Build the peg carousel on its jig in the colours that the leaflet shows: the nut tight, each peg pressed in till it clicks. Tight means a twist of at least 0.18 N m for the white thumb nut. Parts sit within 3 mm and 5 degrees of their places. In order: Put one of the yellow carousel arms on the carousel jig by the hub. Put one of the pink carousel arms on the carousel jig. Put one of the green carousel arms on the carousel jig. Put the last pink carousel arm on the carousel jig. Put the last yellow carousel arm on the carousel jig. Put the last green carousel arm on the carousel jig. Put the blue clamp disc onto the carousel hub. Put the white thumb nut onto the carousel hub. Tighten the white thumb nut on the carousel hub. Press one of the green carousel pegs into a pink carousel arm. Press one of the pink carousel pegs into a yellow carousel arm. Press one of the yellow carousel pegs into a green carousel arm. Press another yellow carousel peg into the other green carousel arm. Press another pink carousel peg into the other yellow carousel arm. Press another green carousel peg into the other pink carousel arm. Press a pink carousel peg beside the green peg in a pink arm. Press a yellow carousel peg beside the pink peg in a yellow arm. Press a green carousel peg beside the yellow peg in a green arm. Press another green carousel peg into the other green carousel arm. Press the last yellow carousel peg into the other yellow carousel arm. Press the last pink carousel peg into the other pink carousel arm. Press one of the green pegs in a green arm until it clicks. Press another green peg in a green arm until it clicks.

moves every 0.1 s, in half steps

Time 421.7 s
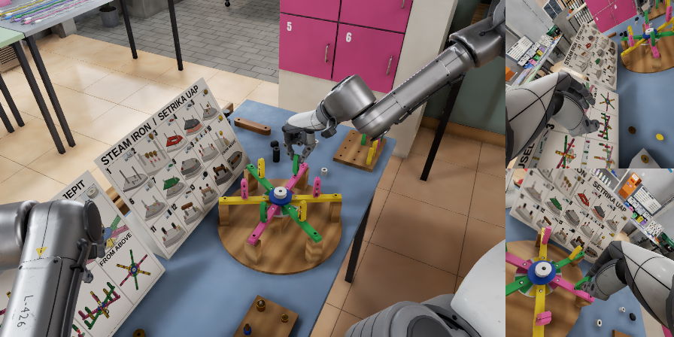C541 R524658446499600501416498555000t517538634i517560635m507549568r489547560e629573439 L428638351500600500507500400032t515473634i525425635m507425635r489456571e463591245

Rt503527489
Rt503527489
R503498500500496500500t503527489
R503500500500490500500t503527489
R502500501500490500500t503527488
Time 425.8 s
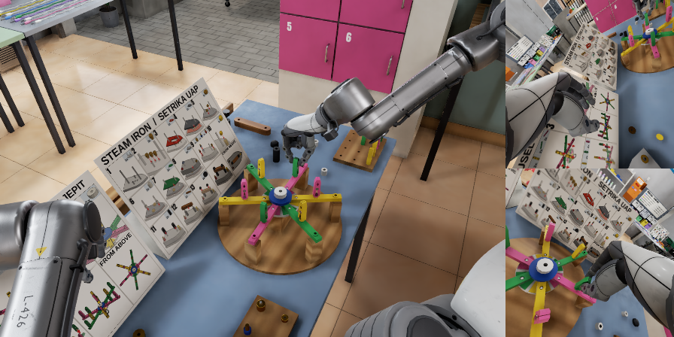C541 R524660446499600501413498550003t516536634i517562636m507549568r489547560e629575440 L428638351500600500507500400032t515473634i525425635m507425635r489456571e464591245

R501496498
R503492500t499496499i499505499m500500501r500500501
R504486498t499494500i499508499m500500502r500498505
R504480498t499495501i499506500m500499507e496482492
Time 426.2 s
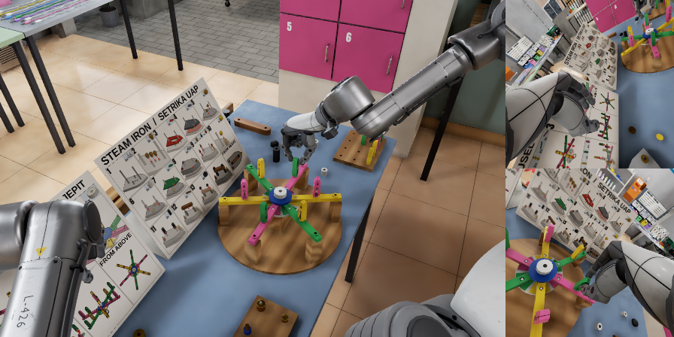C541 R524659446499600501413498550008t516533633i517566635m507549569r489546561e629574440 L427638351500600500507500400032t515473634i525425635m507425635r489456571e464591245

R504474498t500499501m500499505r500499506
R506464502m500499507r500499506
R511456509m499500506r500499505
R521460522t500501500m499500506r500499504
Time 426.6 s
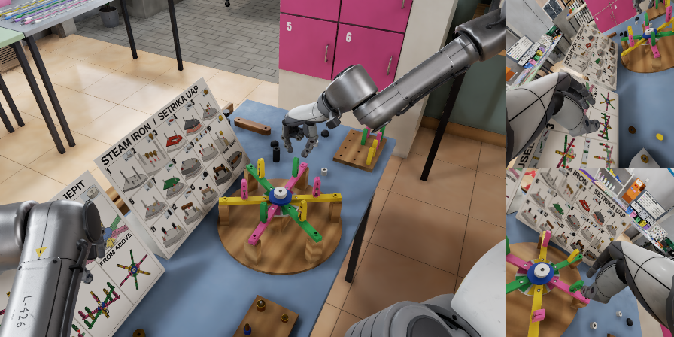C541 R524652447499600501413498550010t515531634i516569636m507547577r489544569e631569437 L427638351500600500507500400032t515473634i525425635m507425635r489456571e463590245

R538474536m500500502r500499502
R552488550m500500502e541492497
R560498559m500500501e544496500
R563502562
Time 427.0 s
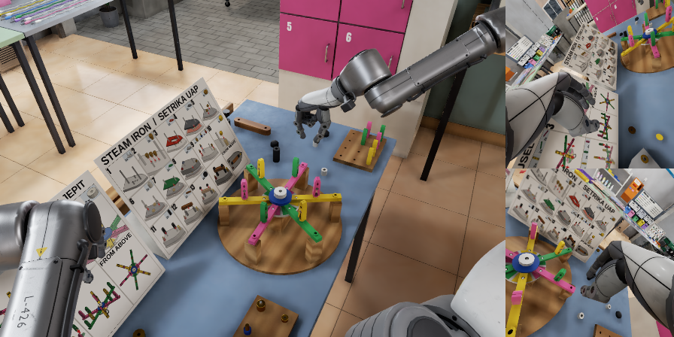C541 R534649458499600501413498550010t515532634i516569636m507547580r489543571e640566437 L428638351500600500507500400032t515473634i525425635m507425635r489456571e463591245

R565502563
R564504564501498498500
R564504564
R562502563e531502497
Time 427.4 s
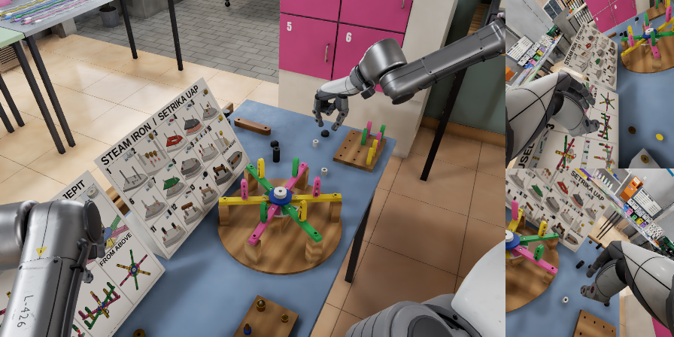C541 R548650472499600501413499549010t515532634i516569636m507547580r489543571e651568437 L428638351500600500507500400032t515473634i525425635m507425635r489456571e463591245

R565498563498500499500
R565498563
R565500566
R567502570501498498500
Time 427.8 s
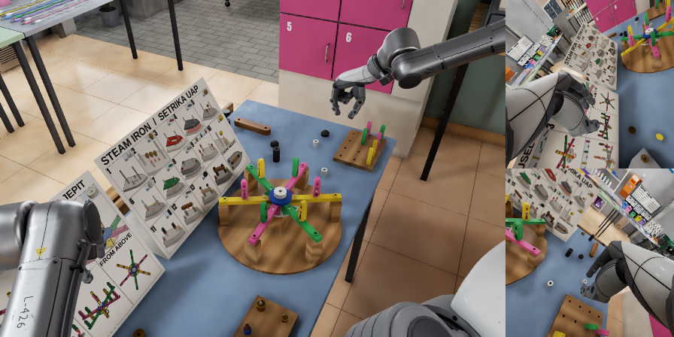C541 R562650487499600500413499549010t515532634i516569636m507547580r489543571e659570437 L428638351500600500507500400032t515473634i525425635m507425635r489456571e463591245

R567504567e527526509
R565502563e522526508
R563500561500500500500e519530508
R563504561e515534510
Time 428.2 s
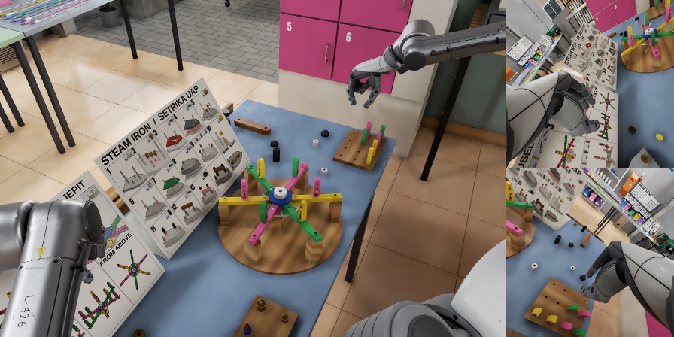C541 R576651501500600500412500548010t515532634i516569636m507547580r489543571e666576438 L428638351500600500507500400032t515473634i525425635m507425635r489456571e464591245

R563508561e512534510
R560522556e507538513
R550544546e502544517
R533560532e495542516
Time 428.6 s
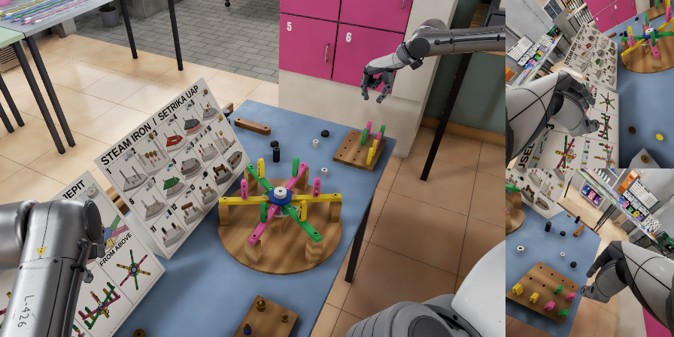C541 R588656514500600500412500548010t515532634i516569636m507547580r489543571e668584441 L428638351500600500507500400032t515473634i525425635m507425635r489456571e464591245

R516568515e490538515
R505562504e487532513
R503550500e488526511
R501540498
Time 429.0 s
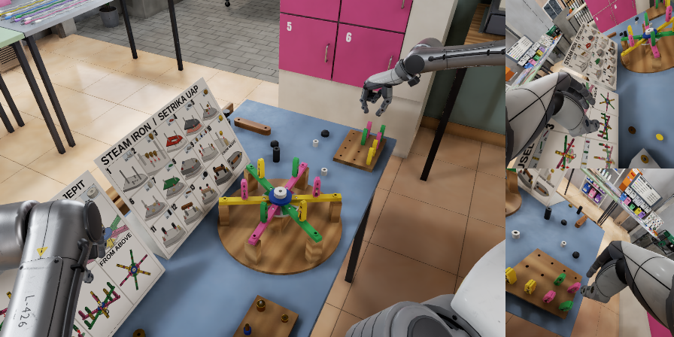C541 R590670516500600500412500548010t515532634i516569636m507547580r489543571e667591443 L428638351500600500507500400032t515473634i525425635m507425635r489456571e464591245

R501536496
R501534496
R501526498
R501520498
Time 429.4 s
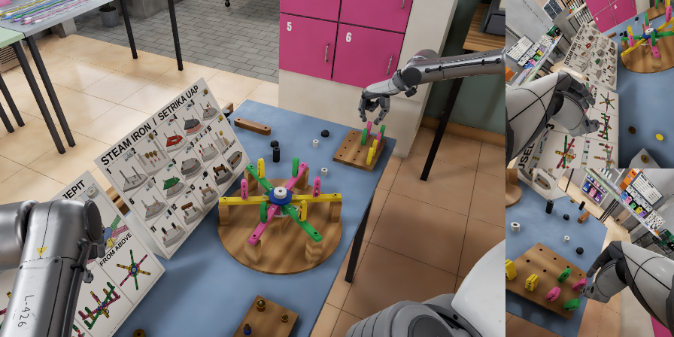C541 R590677516500600500412500548010t515532634i516569636m507547580r489543571e666594444 L428638351500600500507500400032t515473634i525425635m507425635r489456571e464591245

R501516498
R501512498
R501506498
R503502497
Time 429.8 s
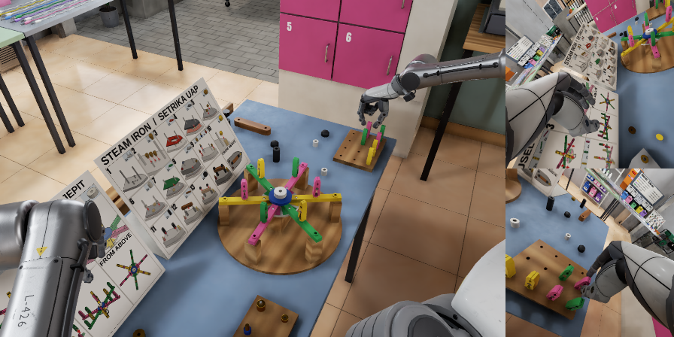C541 R590680516500600500412500548010t515532634i516569636m507547580r489543571e666596445 L428638351500600500507500400032t515473634i525425635m507425635r489456571e464591245

R503500497
hold
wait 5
Rt500503500i500495500
Rt501504500i501494500
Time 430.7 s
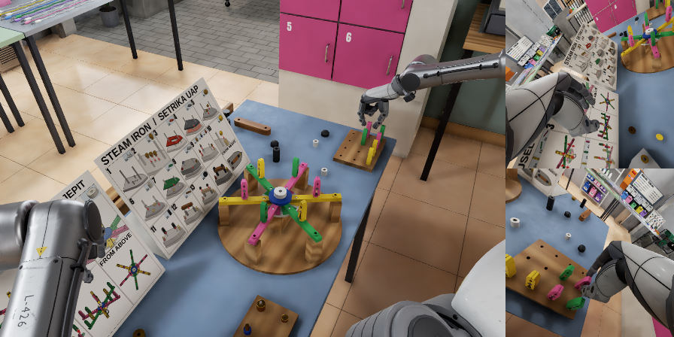C541 R590681516500600500412500548007t516533634i516567636m507547580r489543571e666596445 L428638351500600500507500400032t515473634i525425635m507425635r489456571e464591245

Ri501493499
Rt501504500i501493499
Ri501495500
Rt499500500i500499500
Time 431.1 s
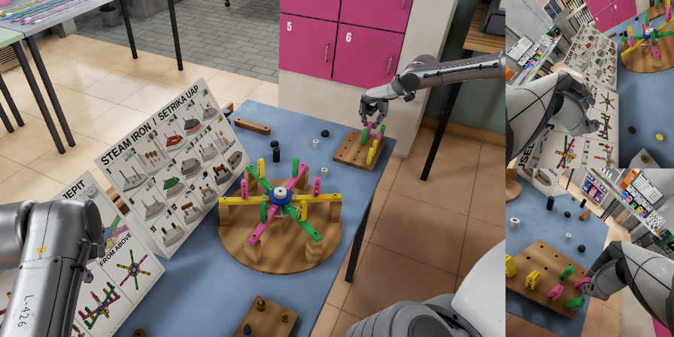C541 R590681516500600500412500548002t516536634i517562636m507547580r489543571e666596445 L428638351500600500507500400032t515473634i525425635m507425635r489456571e464591245

Rt501510497i502490496m500500498r500500499
R503500497t502521492i503481491m500500496r500500497
Rt503528488i505475487
R501498498t503527489i505476488m500500497r500500497
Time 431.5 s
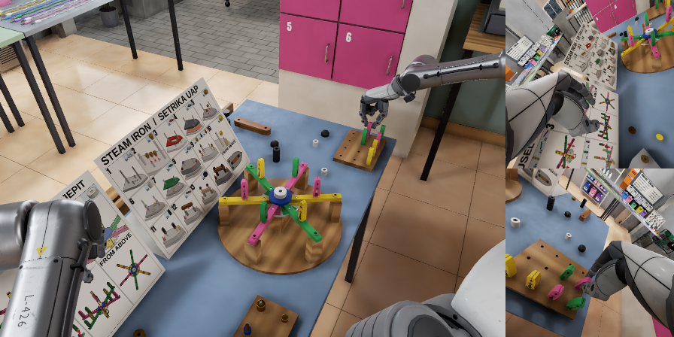C541 R590681516500600500412500548000t517538634i518560635m507547577r489543569e666596445 L428638351500600500507500400032t515473634i525425635m507425635r489456571e464591245

Rt503527489i505475488m500500497r500500497
Rt503526489m500500497r500500497
Rt503526489m500500497r500500497
Rt503526489m500500497r500501497
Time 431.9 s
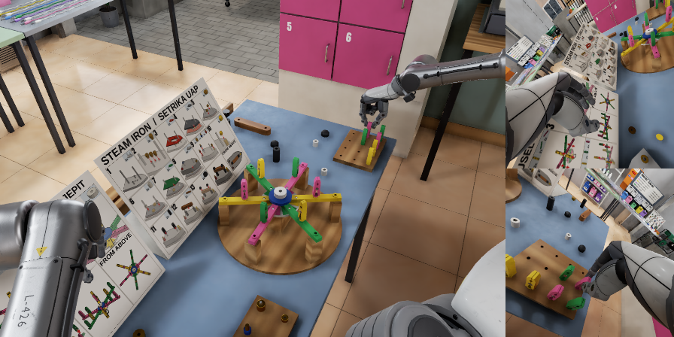C541 R590681516500600500412500548000t517538634i517560635m507548574r489543565e666596445 L428638351500600500507500400032t515473634i525425635m507425635r489456571e464591245

Rt503526489m500500497r500501497
Rt503526489m500500497r500501497
R501494498t503526489m500500497
R501490498t503526489m500500497r500501498
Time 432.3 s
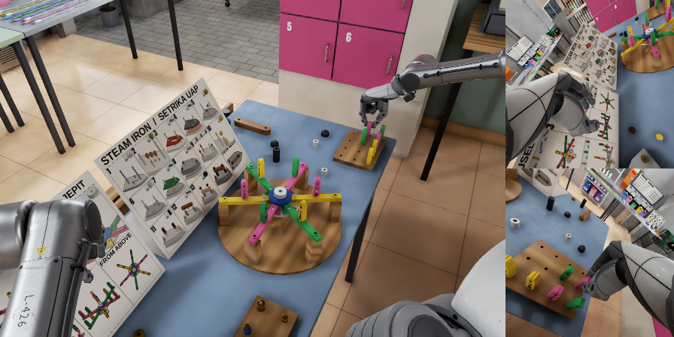C541 R589680516500600500412500548000t517538634i517560635m507548570r489545562e666596445 L428638351500600500507500400032t515473634i525425635m507425635r489456571e464591245

R504488498t503526489m500501498
R504484498t503526489m500501498r500502499
R501478498t503526489e493490499
R500470500t502526489e493486499
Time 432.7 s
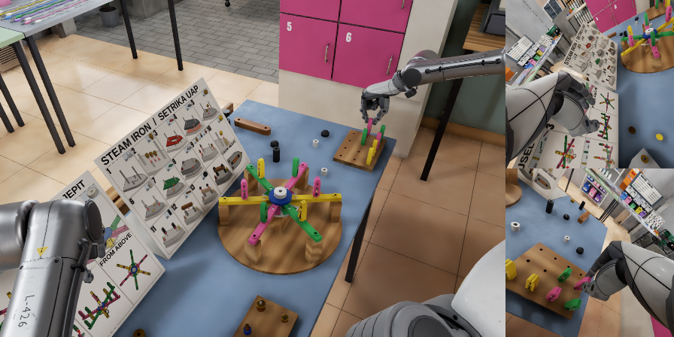C541 R590677516500600500412500548000t517538634i517560635m507549568r489547560e666594444 L428638351500600500507500400032t515473634i525425635m507425635r489456571e464591245

R500458500t502526489
R500442497t502526489
R500432497498498499500t502526489
R500422497t502526489
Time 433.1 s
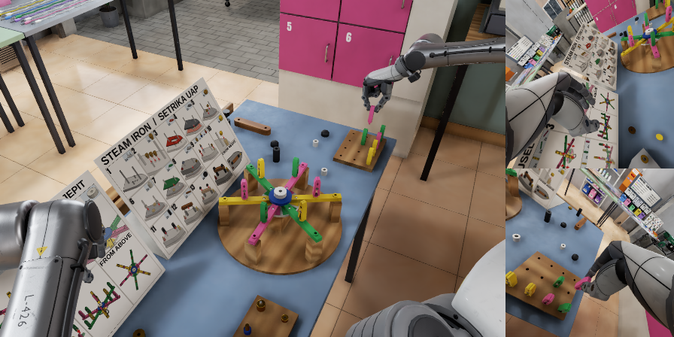C541 R589666516500600500412500547000t517538634i517560635m507549567r489547560e668589443 L428638351500600500507500400032t515473634i525425635m507425635r489456571e464591245

R501416496500500500500t502526489e500464490
R499410489t502526489e500458487
R491412480t502526489e498462486
R478430464t502526489
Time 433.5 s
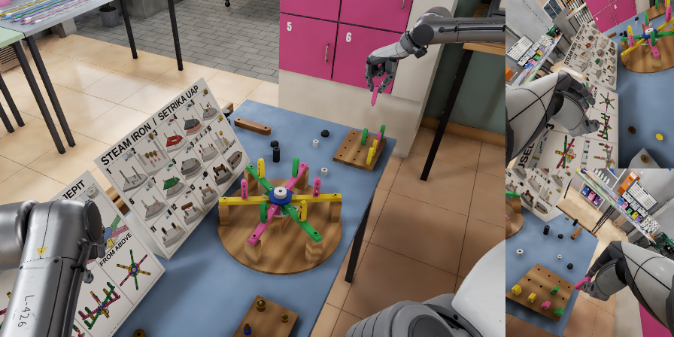C541 R587645513500600501412500548000t517538633i517560635m507549567r489547560e669581439 L428638351500600500507500400032t515473634i525425635m507425635r489456571e464591245

R463454447t502526489
R452476433t502526489
R445490425t502526489e486466489
R443496424500502500500t502526489e480466489
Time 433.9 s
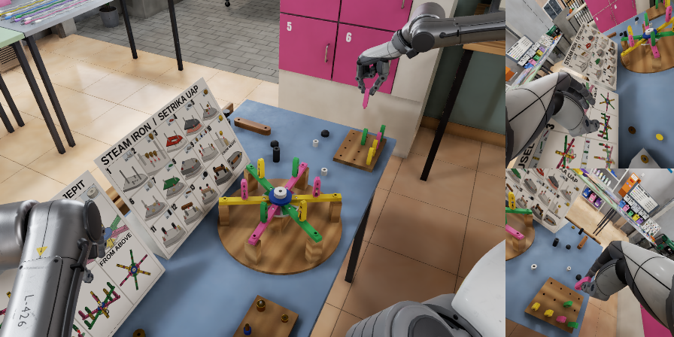C541 R576641498500600501412500548000t517538633i517560635m507549567r489547560e668573436 L428638351500600500507500400032t515473634i525425635m507425635r489456571e463591245

R445498425t502526489e478470492
R445498425499500502500t502526489e475474493
R445496425t502526489e471474495
R445496425t502526489
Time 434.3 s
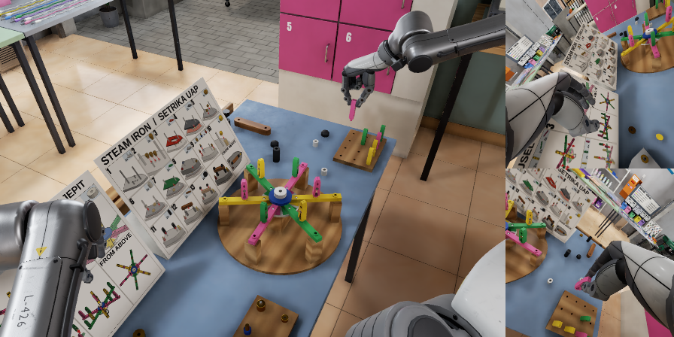C541 R563640481500600500413500548000t517538633i517560635m507549567r489547560e664566434 L428638351500600500507500400032t515473634i525425635m507425635r489456571e463591245

R447496426500502503500t502526489
R448498427t502526489
R447496429t502526489e458484497
R447496429t502526489
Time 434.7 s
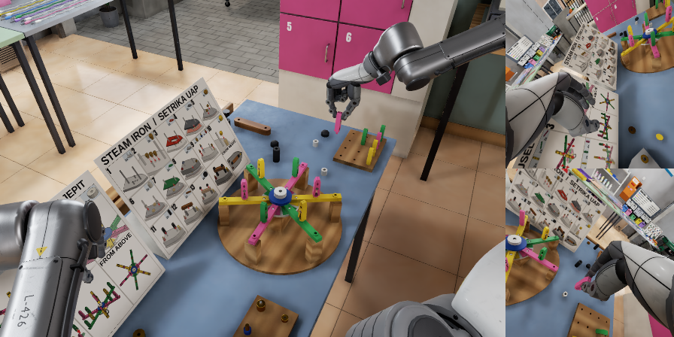C541 R551640466499600501413499549000t517538633i517560635m507549567r489547560e656561433 L428638351500600500507500400032t515473634i525425635m507425635r489456571e463591245

R447496426t502526489
R447498426500502500500t502526489
R447500426t502526489e446490497
R447498426500502503500t502526489e444490496
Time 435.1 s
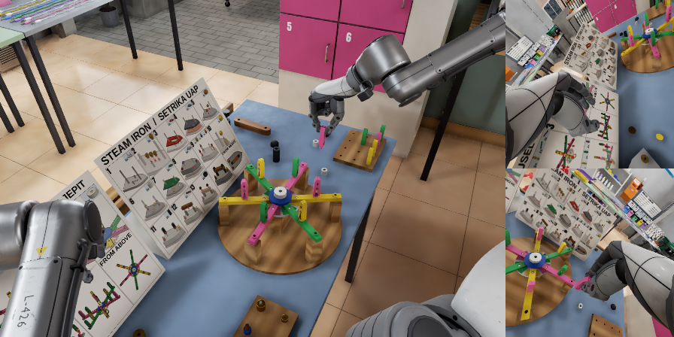C541 R538640449500600501414499550000t517538633i517560635m507549567r489547560e646559432 L428638351500600500507500400032t515473634i525425635m507425635r489456571e463591245

R447496426t502526489
R448496427t502526489
R447498426t502526489
R447498429t502526489e432492486
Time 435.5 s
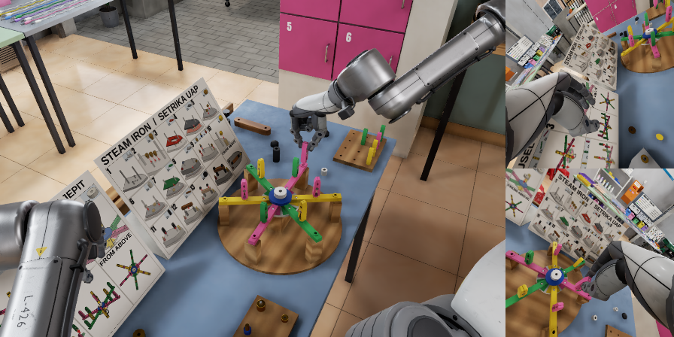C541 R526639433499600501414498551000t517538633i517560635m507549567r489547560e633557431 L428638351500600500507500400032t515473634i525425635m507425635r489456571e463591245

R447498429t502526489e430490482
R447498429500502503500t502526489e429494479
R448498427t502526489
R448500427t502526489
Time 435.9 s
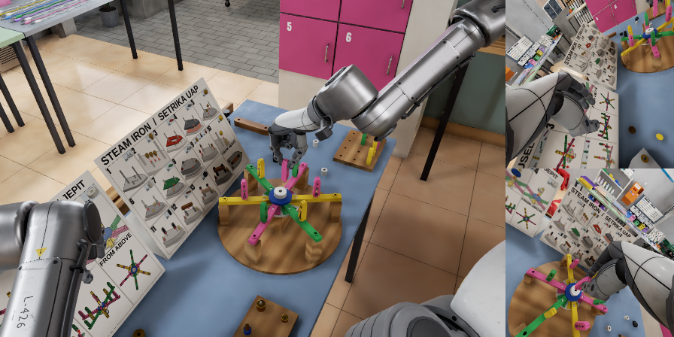C541 R513639417498600501414498552000t517538633i517560635m507549567r489547560e619555426 L427638351500600500507500400032t515473634i525425635m507425635r489456571e463591245

R448500424t502526489
R445502425t502526489e422496463
R444504426t502526489
R452518435t502526489
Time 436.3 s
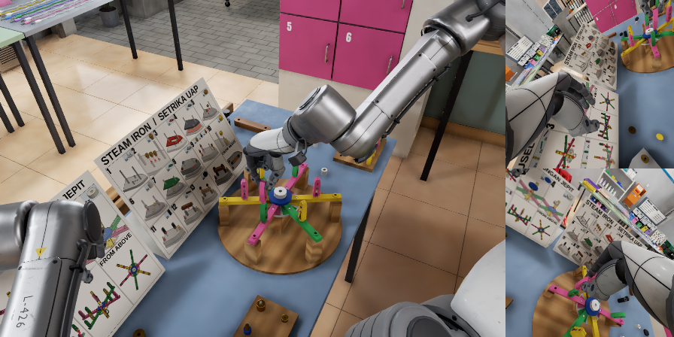C541 R500641401498600501414498552000t517538633i517560635m507549567r489547560e602554419 L427638351500600500507500400032t515473634i525425635m507425635r489456571e463590245

R468538451t502526490
R483550471t502526490
R496552486t502526489
R502546494t502526489e476530504
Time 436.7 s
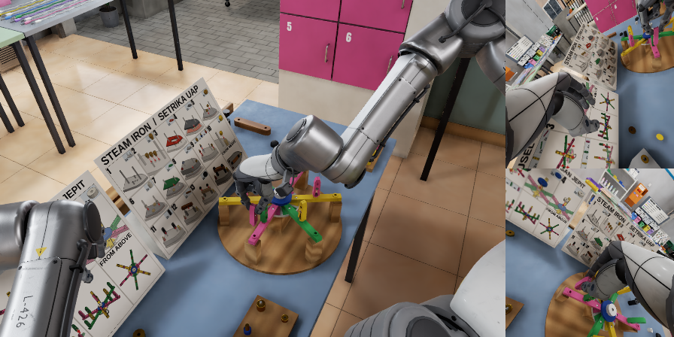C541 R497650396498600501414498552000t517538634i517560635m507549567r489547560e593561418 L427638351500600500507500400032t515473634i525425635m507425635r489456571e463590245

R504536495t502526489e480524502
R504524498t502526489
R504516498t502526489
R503510500t502526489
